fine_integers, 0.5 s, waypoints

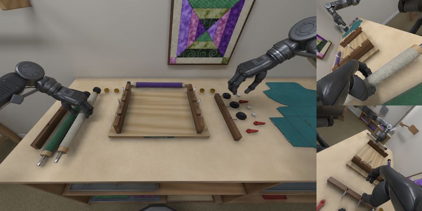R 536 -332 166, 0 0 -100, 1 100 0, 36, tips 15 21 124, 24 72 125, 6 73 125, -10 40 66, -21 39 59. L 509 343 51, 0 0 -100, 1 100 0, 27, tips 15 -26 124, 23 -68 125, 6 -68 125, -10 -42 56, -22 -42 51. Base. Head 0 36. Camera 154 0 462, 71 0 -70, 0 -100 0
53629,-33201,16635,108,31414,-51,3589,1476,2139,12430,2356,7201,12526,611,7256,12504,-955,4015,6552,-2141,3932,5926,50913,34251,5088,-158,-31380,-21,2723,1504,-2602,12399,2320,-6828,12511,590,-6821,12487,-1035,-4218,5604,-2205,-4222,5091,0,0,0,-12,6343

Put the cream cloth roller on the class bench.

53596,-33236,16647,109,31416,-47,3587,1490,2090,12431,2352,7191,12523,607,7283,12501,-961,4028,6469,-2143,3931,5952,50849,34216,2198,-100,-31361,-17,2793,1501,-2475,12406,2331,-6944,12523,602,-6933,12498,-1034,-4225,5603,-2152,-4180,5117,-1,1,3,-15,6342
